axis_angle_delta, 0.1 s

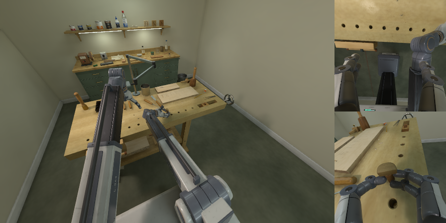R 739 -334 42, 29 -83 -48, -96 -25 -14, 8, tips 0 -16 130, 12 13 131, -12 6 129. L 639 -10 270, 0 0 -100, 0 -100 0, 126, tips 0 75 145, 12 -74 147, -12 -74 147. Camera 38 -33 771, 67 -29 -69, -39 -92 0

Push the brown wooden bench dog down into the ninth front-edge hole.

right position: -1.8 0.1 -0.2; rotation: 0.73 0.30 -0.62 8.1; gripper: 0.0; thumb: 0.0 0.9 -0.6; index: 0.0 -1.2 -0.7; middle: 0.0 0.3 0.3
left position: 0.0 0.0 0.0; rotation: -0.16 -0.99 0.00 0.1
